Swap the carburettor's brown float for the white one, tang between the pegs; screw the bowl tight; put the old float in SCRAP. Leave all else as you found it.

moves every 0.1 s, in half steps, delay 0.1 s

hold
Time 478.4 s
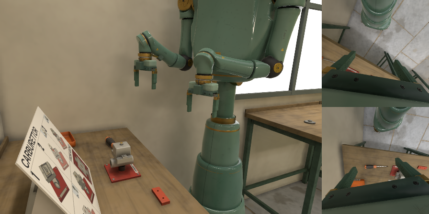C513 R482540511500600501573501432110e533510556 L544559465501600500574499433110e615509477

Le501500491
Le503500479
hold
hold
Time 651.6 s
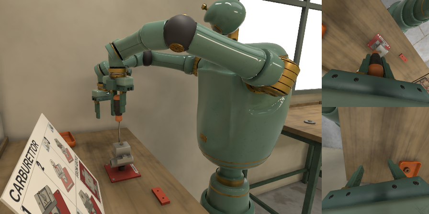C513 R437575499501600500430501428070e481504553 L463554446501600500586499448029e513486396

L502508500
hold
hold
hold
L502506500500550498500
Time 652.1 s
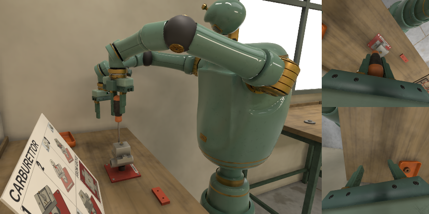C513 R437575499501600500430501428070e481504553 L463554446501600500586500448029e513486396

L502506500500598498500
L502506498500614498500
L502504498500614498500
L502504498500614498500
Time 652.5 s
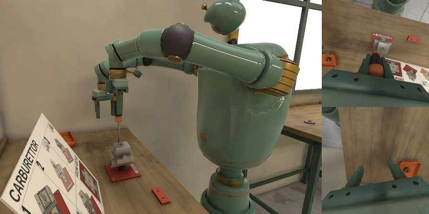C513 R437575499501600500430501428070e481504553 L463554446501600499532499405029e512492394

L502504498500616498500
L502504498500616498500
L502504498500614498500
L502504500500614500500
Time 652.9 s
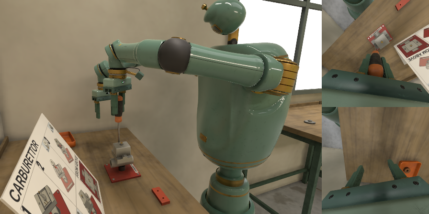C513 R437575499501600500430501428070e481504553 L462554445500600499447499415029e510500392

L502504500500616500500
L500504500500616498500
L500504500500616498500
L502504500500614500500
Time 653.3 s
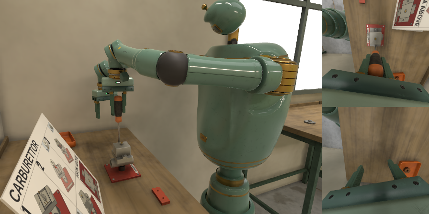C513 R437575499501600500430501428070e481504553 L462554445500600499401499487029e509508392

L502504500502614500500
L502504500502616498500
L502504502500616498500
L502506502500614500500
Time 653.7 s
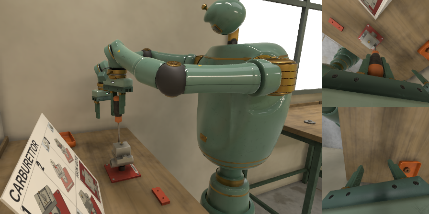C513 R437575499501600500430501428070e481504553 L461554445499600500427500568029e509515393

L504506500502616500500
L502506500502616498500e500524508
L502506502500616498500e500510504
L504506502500614498500e500506502
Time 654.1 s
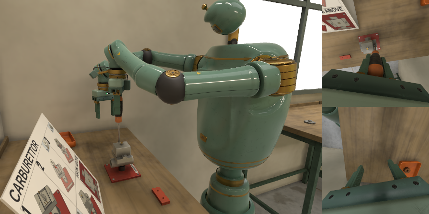C513 R437575499501600500430501428070e481504553 L461554446499600500506500600029e509521395

L504504500500606498500e502504498
L502496500502568498500
L502488500502516498500
L502488500500456498500
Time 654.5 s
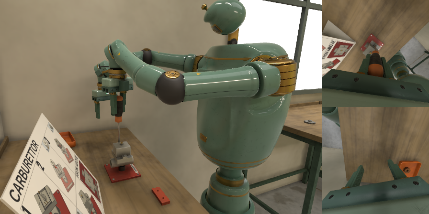C513 R437575499501600500430501428070e481504553 L461554447499600501562499578029e509522395

L502492500500410500500
L502496500500392500500
L500498500500390500500
L500498500500390500500e500472496
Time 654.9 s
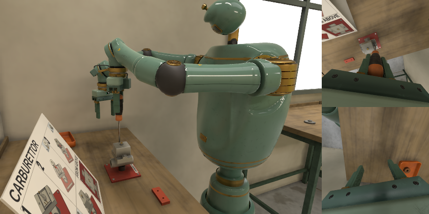C513 R437575499501600500430501428070e481504553 L461553446499600501500499600029e509515394

L502498500500390500500
L502498500500390500500
L502498498500390500500
L500498498500390500500
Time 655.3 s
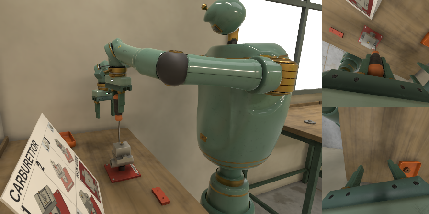C513 R437575499501600500430501428070e481504553 L461553446499600500425499566029e509508392

L500498500500390500500
L502498500500388500500
L502498500500388500500
L502496498500390498500
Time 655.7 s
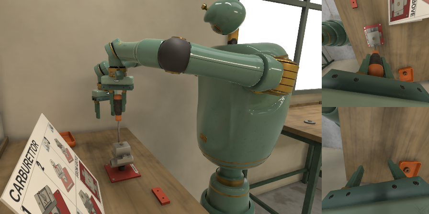C513 R437575499501600500430501428070e481504553 L462553445499600499401499486029e510500392

L502496500500390498500
L502498500500390500500
L502498500500390502500
L502498500500390500500
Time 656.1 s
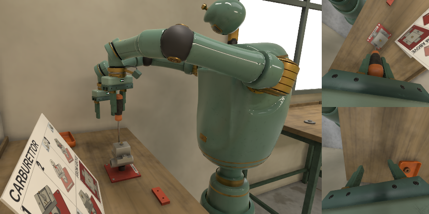C513 R437575499501600500430501428070e481504553 L462553445501600499446500416029e512492394

L502498500500390500500
L502498500500390500500
L502498500500390500500e504484508
L502498500500390500500e502494502
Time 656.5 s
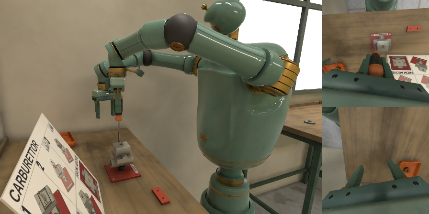C513 R437575499501600500430501428070e481504553 L463553446501600500528499404029e514485396

L502500502500396500500e498504500
L502508502500436500500
L502514500
L502510500
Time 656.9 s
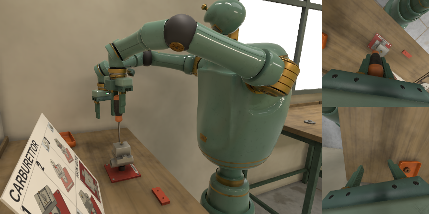C513 R437575499501600500430501428070e481504553 L463554446501600500577499437029e513485397

hold
hold
L500500498
L500490498
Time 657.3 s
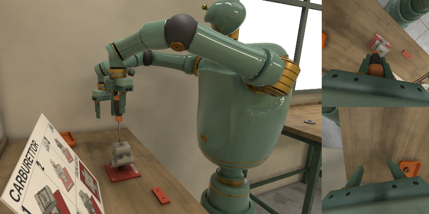C513 R437575499501600500430501428070e481504553 L463554446501600500577499437029e514485396

L502488500
L502492500
hold
hold
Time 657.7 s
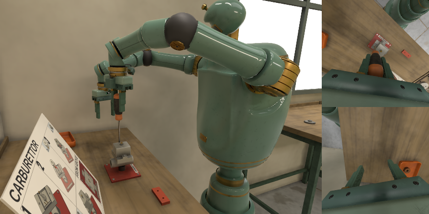C513 R437575499501600500430501428070e481504553 L463552446501600500577499436029e514485396

hold
L502502502500498500500
L502506502
L500508500
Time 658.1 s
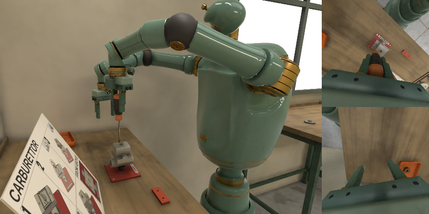C513 R437575499501600500430501428070e481504553 L463553446501600500578499437029e514485396

L500508500
L502506500
L504506500500500500500
hold
